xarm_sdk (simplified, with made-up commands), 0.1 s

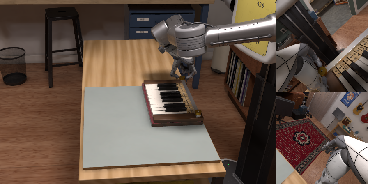R 595 -319 592, 0 0 -100, 100 0 0, 104, tips 9 -10 133, 25 112 135, 7 113 135, -11 113 131. L 310 -168 56, 1 0 -100, 90 -44 1, 18, tips 16 -27 122, 17 -74 124, 7 -47 80, -11 -43 71. Camera 1038 1061 810, -33 -79 -51, -93 37 3
right.set_servo_cartesian([594.7, -319.2, 592.4, -179.9, -0.2, 90.0])
right.set_gripper_position(850)
right.move_thumb(8.8, -9.9, 133.1)
right.move_index(24.9, 112.2, 134.9)
right.move_middle(6.5, 112.7, 135.3)
right.move_ring(-11.4, 113.1, 131.3)
left.set_servo_cartesian([310.3, -167.9, 56.2, 179.7, -0.3, 64.2])
left.set_gripper_position(147)
left.move_thumb(15.8, -26.6, 121.7)
left.move_index(17.5, -74.2, 123.7)
left.move_middle(6.9, -47.3, 80.0)
left.move_ring(-10.6, -43.2, 71.0)

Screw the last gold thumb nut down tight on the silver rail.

right.set_servo_cartesian([595.5, -317.9, 592.4, -179.8, -0.1, 90.0])
left.set_servo_cartesian([311.5, -167.3, 56.3, 180.0, 0.0, 83.6])
left.set_gripper_position(146)
left.move_thumb(15.3, -26.9, 121.5)
left.move_index(17.4, -73.8, 123.7)
left.move_middle(6.9, -47.4, 80.1)
left.move_ring(-10.6, -43.1, 71.1)
